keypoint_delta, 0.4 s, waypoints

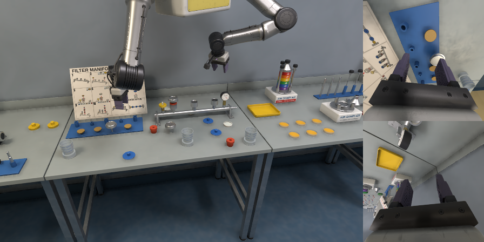R 209 453 1293, 23 91 35, -83 0 55, 53. L -320 585 1133, 0 100 -1, -18 -1 -98, 58. Base. Camera 732, -1 52 85, 100 1 0

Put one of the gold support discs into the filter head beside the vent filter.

R500500500 L347529454499500500499500500 B500500500
